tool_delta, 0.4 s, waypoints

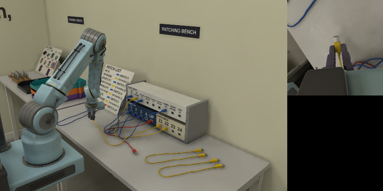R -313 625 1406, -20 90 38, 88 0 47, 14. Base. Camera 1446, 0 33 94, 100 0 0

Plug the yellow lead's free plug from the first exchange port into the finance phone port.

R470503424487500529494
